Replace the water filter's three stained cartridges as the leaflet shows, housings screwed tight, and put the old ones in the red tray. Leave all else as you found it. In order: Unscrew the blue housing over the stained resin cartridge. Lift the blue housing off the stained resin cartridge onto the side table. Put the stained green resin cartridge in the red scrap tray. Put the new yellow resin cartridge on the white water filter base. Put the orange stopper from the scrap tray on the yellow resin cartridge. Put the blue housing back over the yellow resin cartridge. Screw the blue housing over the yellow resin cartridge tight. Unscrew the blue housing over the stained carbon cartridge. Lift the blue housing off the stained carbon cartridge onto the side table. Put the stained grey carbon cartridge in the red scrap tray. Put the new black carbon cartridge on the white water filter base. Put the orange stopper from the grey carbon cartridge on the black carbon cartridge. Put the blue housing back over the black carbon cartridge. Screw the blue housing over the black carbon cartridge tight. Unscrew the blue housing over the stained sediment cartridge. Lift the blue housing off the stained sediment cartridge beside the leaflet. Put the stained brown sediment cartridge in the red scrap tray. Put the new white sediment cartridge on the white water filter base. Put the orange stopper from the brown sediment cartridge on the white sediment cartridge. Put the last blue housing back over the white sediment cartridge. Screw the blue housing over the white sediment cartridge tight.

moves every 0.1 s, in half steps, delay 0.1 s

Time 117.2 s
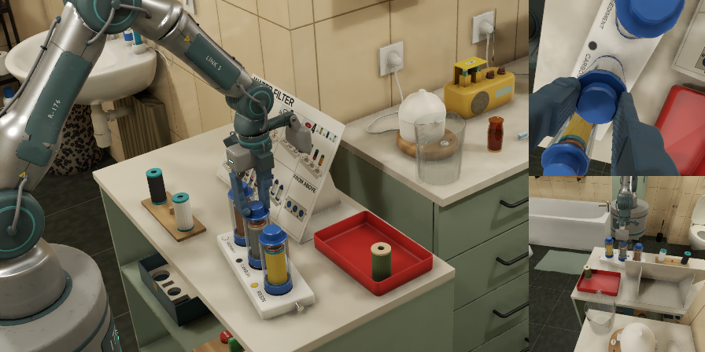C530 R472723601500600500578500563037e417589563

R484496507500390500500
R481494506500380500500
R480494502500376500500
R480494498500376500500
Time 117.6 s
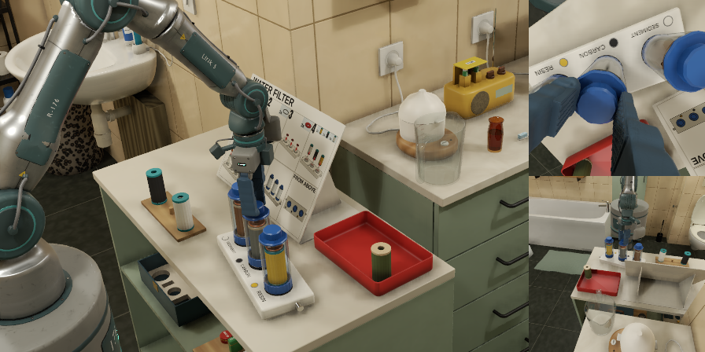C530 R468722602500600500507500600037e415588563

R481494493500376500500
R483494489500374500500
R483492487500374500500
R488492485498376499500
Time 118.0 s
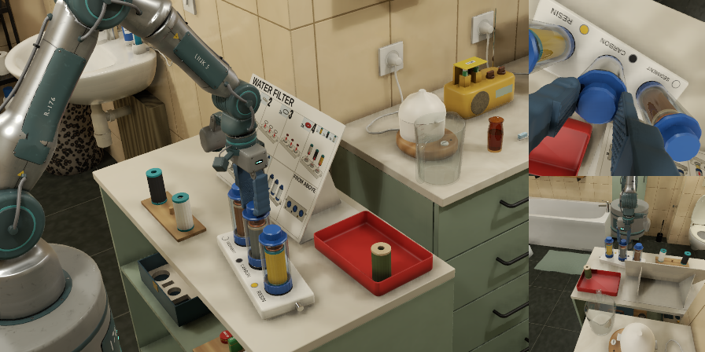C530 R465722601500600500427500569037e413587562

R492492483499376499500
R496492481497376499500
R498492482497374499500
R502492484498374498500
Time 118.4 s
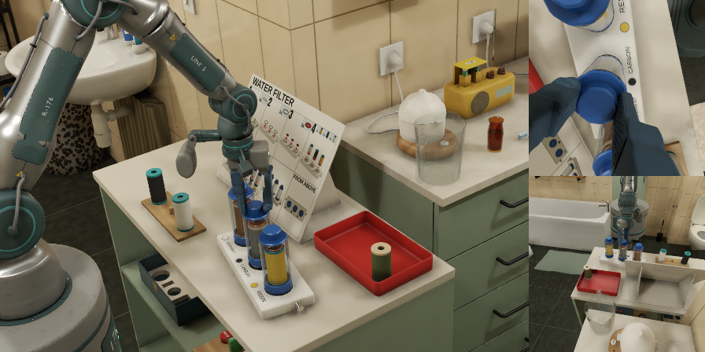C530 R464722597500600500401500488037e413586561

R506492485500376498500
R509494486501376498500
R511494490501374498500
R513494493500374497500
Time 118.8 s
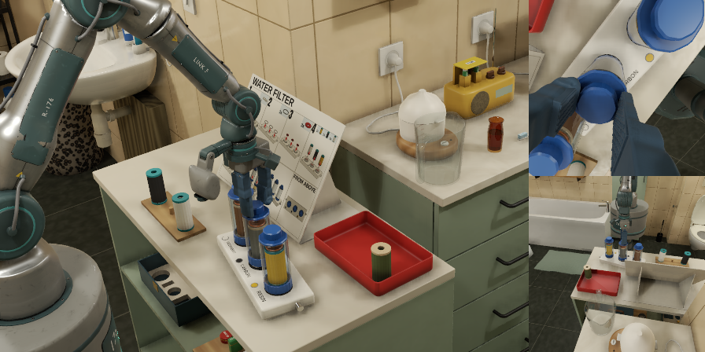C530 R466722594499600500446500416037e414586559

R517494496501374497500
R515496501501386497500
R512496503502408498500
R508496505502440498500
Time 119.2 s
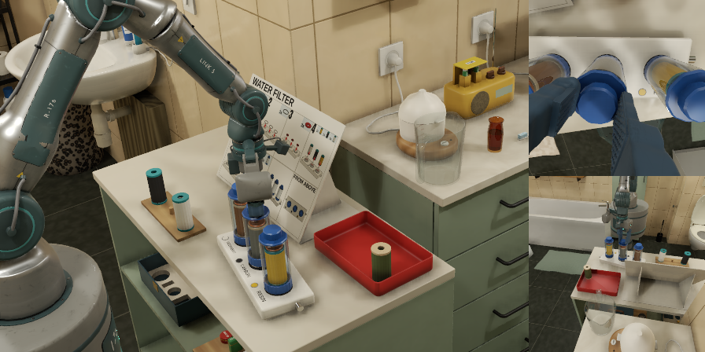C530 R469722593499600499522500403037e416587559

R502496502502472498500
hold
hold
R497496501502500501514
R497496501502500501511
